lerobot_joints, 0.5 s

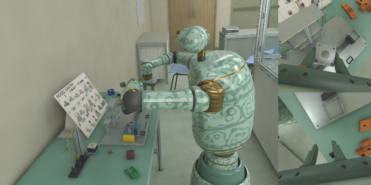R joints 99 69 -86 123 -136 120 -63, 433 -331 91, -3 -13 -99, 97 -23 0, 40. L joints 109 17 -100 103 -128 62 26, 535 -72 110, 35 -45 -82, -80 -60 -1, 50. Torso joints 214. Base. Camera 234 1140 704, 17 -91 -37, -99 -15 -8
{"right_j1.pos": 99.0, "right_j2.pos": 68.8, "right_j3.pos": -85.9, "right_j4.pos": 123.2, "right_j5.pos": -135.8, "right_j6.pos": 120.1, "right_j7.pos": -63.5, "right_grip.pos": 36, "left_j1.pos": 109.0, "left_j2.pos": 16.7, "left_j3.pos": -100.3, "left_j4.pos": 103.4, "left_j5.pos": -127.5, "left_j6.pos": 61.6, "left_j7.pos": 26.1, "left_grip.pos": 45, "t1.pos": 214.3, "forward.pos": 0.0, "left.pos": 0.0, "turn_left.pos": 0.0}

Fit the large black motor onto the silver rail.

{"right_j1.pos": 95.5, "right_j2.pos": 82.0, "right_j3.pos": -85.3, "right_j4.pos": 110.3, "right_j5.pos": -135.5, "right_j6.pos": 118.6, "right_j7.pos": -57.0, "right_grip.pos": 36, "left_j1.pos": 104.1, "left_j2.pos": -3.6, "left_j3.pos": -97.0, "left_j4.pos": 77.9, "left_j5.pos": -106.4, "left_j6.pos": 56.1, "left_j7.pos": -10.4, "left_grip.pos": 36, "t1.pos": 213.0, "forward.pos": 0.0, "left.pos": 0.0, "turn_left.pos": 0.0}
